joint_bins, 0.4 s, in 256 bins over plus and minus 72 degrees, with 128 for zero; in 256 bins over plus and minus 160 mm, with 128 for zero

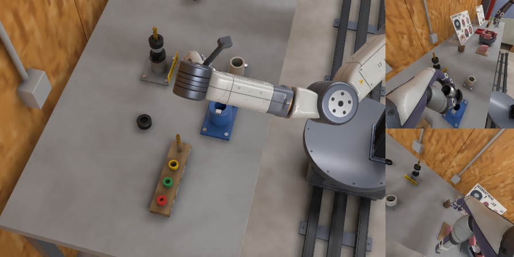R joints 116 16 -89 113 -100 93 -83, 450 37 297, 0 0 -100, 100 0 0, 96, tips 15 -12 123, 21 106 124, 4 106 125, -13 107 122, -28 104 102. L joints 62 56 -28 57 101 -107 -26, 535 443 212, -41 -36 -84, -76 65 9, 22, tips 13 -29 124, 24 -64 125, 6 -67 124, -10 -43 56, -22 -42 51. Torso joints 731. Camera 366 1176 1184, 15 -50 -85, -97 -26 -2

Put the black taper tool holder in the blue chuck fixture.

128 128 128 128 128 128 128 255 128 128 128 128 128 128 128 128 128 128 128 128 128 128 128 126 126 121 114 144 123 116 19 129 128 127 128 128 128 128 128 128 128 128 128 128 128 128 128
